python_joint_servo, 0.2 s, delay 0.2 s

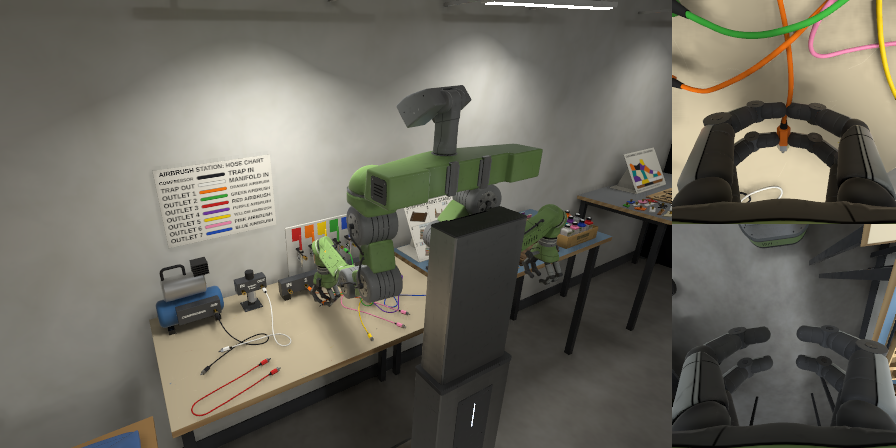R joints 102 -40 83 75 105 165 8, 17 -511 195, 0 0 -100, 100 -8 0, 25, tips 18 -21 131, 18 21 130, -18 21 131, -18 -21 131. L joints -7 -17 66 44 38 -114 71, 488 149 48, 0 0 -100, -89 -45 0, 0, tips 18 9 130, 18 -5 130, -18 -12 129, -18 12 129. Torso joints 835. Base. Camera -761 756 982, 81 -43 -39, -48 -88 -3
right.servo_j([1.774, -0.694, 1.449, 1.308, 1.828, 2.879, 0.131])
right.gripper.move(0.025)
right.move_thumb(0.018, -0.021, 0.131)
right.move_index(0.018, 0.021, 0.130)
right.move_middle(-0.018, 0.021, 0.131)
right.move_ring(-0.018, -0.021, 0.131)
left.servo_j([-0.116, -0.290, 1.156, 0.763, 0.659, -1.991, 1.246])
left.gripper.move(0.000)
left.move_thumb(0.018, 0.009, 0.130)
left.move_index(0.018, -0.005, 0.130)
left.move_middle(-0.018, -0.012, 0.129)
left.move_ring(-0.018, 0.012, 0.129)
torso.move(0.835)
base.move(0.000, 0.000, 0.000)

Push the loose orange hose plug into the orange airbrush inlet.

right.servo_j([1.774, -0.703, 1.465, 1.299, 1.840, 2.867, 0.143])
right.move_ring(-0.018, -0.021, 0.130)
left.servo_j([-0.065, -0.379, 1.306, 0.898, 0.856, -2.314, 0.803])
left.move_thumb(0.018, -0.009, 0.118)
left.move_index(0.018, 0.019, 0.109)
left.move_middle(-0.018, 0.012, 0.112)
left.move_ring(-0.018, -0.012, 0.112)
torso.move(0.834)
